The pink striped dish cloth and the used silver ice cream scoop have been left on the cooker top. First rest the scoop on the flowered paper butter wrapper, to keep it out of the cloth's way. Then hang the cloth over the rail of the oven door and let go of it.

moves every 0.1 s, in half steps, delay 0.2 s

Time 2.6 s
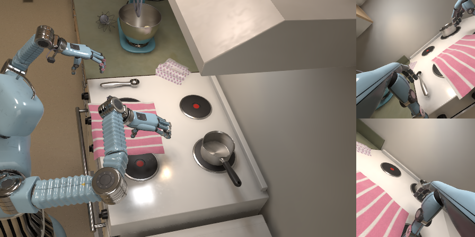C548 R520789482500600500597500526108t516523626i525655627m507655627r489656622l472656603e490751397 L448786561503600501404503471100t516471628i525355627m506354627r489354622l472352607e366800559

R505486415 L539514513514474478500i500511500m500511500r500511500l500510499
R506488413 L539514513514474475500i500505500m500505500r500505500l500504500
R505486412 L539514513514474475500t500495498i500503500m500503500r500503500l500502500
R505486412 L539514513512472476500
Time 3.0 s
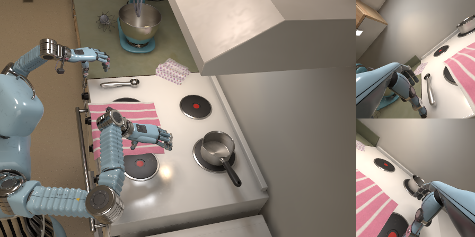C548 R521786465501600500597499526108t516523626i525655627m507655627r489656622l472656603e488750381 L457788564516598512413520455075t516460629i525369627m506368627r489368622l472366606e366804558

R505486412 L541514511510470479500t500496500
R505486412 L539512510506468484500t500499500
R505488412 L532510509499466492500t500497500i500502500m500502500
R505488415 L523510507494466498500t500499500i500501500m500501500
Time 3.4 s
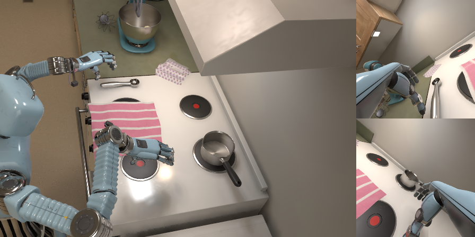C548 R522783445501600500596499526108t516523626i525655627m507655627r489656622l472656603e481750362 L466791567528593524429537440068t516455628i525370627m506370627r489369622l472366606e369808557

R504486419 L517508504490466502500t500497500i500502500m500501500
R503488429 L515506505486466504500t500499500i500499500m500499500e565448519
R503492447 L513506506486466504500e557434517
R502496467 L512506505488468505500e553428512
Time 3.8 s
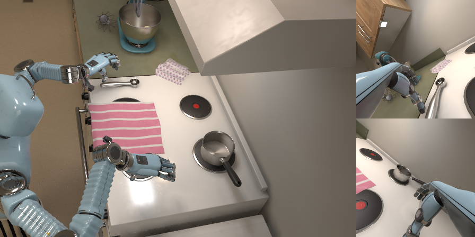C548 R523780425500600500596499526108t516523626i525655627m507655627r489656622l472656603e467751343 L471793569521594525450533419065t516452628i525372627m506371627r489369622l472367606e385797562

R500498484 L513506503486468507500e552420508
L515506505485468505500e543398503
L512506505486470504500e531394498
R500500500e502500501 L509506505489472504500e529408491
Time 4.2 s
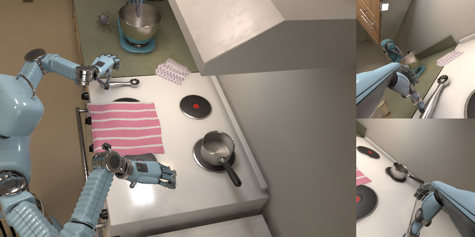C548 R524780421500600500597500526108t516523626i525655627m507655627r489656622l472656603e464751340 L474795570512597520472522407065t516452628i525371627m506370627r489369622l472366606e396779564

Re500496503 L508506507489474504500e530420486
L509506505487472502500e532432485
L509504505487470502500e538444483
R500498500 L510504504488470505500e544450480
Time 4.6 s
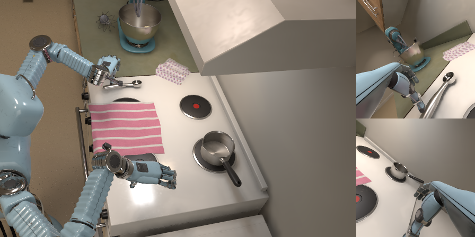C548 R524780421500600500597500526108t516523626i525655627m507655627r489656622l472656603e464750340 L475797571507599514490515402065t516452628i525371627m506370627r489369622l472366606e401765563

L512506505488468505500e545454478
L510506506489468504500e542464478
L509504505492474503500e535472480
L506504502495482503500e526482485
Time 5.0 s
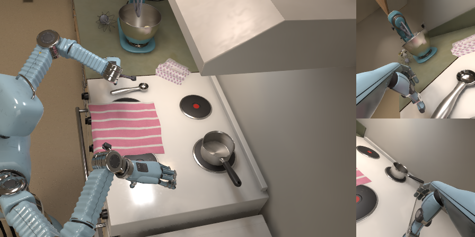C548 R524779421500600500597500526108t516523626i525655627m507655627r489656622l472656603e464750340 L477798571501600505514505401065t516452628i525371627m506370627r489369622l472366606e410754558

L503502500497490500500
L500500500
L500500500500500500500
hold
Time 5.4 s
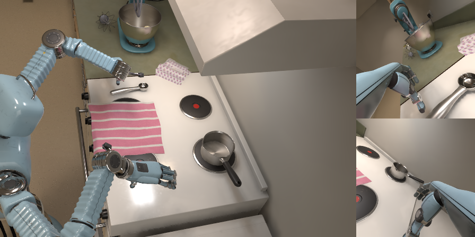C548 R524780421500600500597500526108t516523626i525655627m507655627r489656622l472656603e464750340 L478799572500600501526501404065t516452628i525371627m506370627r489369622l472366606e416750555

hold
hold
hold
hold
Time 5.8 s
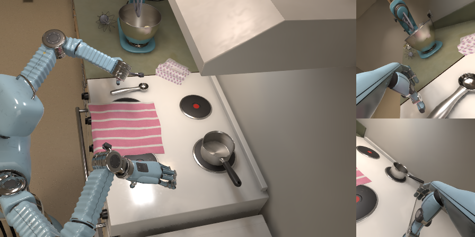C548 R524780421500600500597500526108t516523626i525655627m507655627r489656622l472656603e464750340 L478799572500600501526502403065t516452628i525371627m506370627r489369622l472366606e417750555

hold
L513506491500496500500t500495500i500505500m500505500r500505500l500505500
L530514481498490499500e543496481
L543526471497486500500t500495500i500505500m500505500r500505500l500505500e560494470
L546534468497486500500t500499500i500501500m500500501r500504500l500504500e565494464
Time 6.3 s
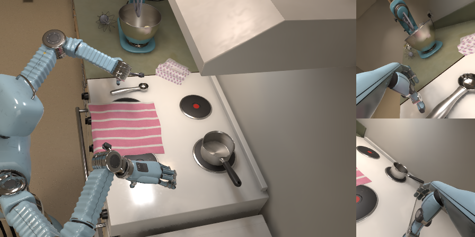C548 R524779421500600500597500526108t516523626i525655627m507655627r489656622l472656603e464750340 L479799571500600501527501404064t516451628i525371627m506371627r489370622l472367606e418750554

L531542479t500496500i500503500m500501500e546492471
L512544492501498498500t500497500i500502500m500503500e523498486
L498540499t500496500i500503500m500502499e510502495
L498530499498500499500t500499500i500501500m500502500e505500497
